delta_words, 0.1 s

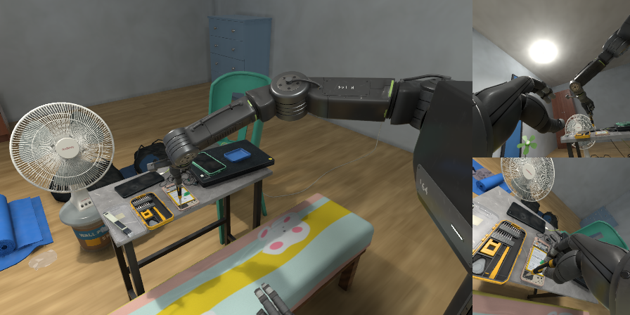R -174 496 709, 3 100 5, -36 -4 93, 6, tips 12 30 104, 20 49 105, 5 49 104, -9 36 47, -18 35 42. L 58 492 328, -44 19 88, 43 90 1, 40, tips 13 -13 104, 20 -66 105, 5 -66 105, -9 -34 56, -18 -33 50. Camera 602, 0 50 87, 100 0 0

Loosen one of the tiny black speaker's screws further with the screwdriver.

R left 1 down 1 close 6t502517493i498491497m500491495r500499500l500500500 L right 0 tipaway 0 close 1t500500500i500500500m500500500r500500499l500500500
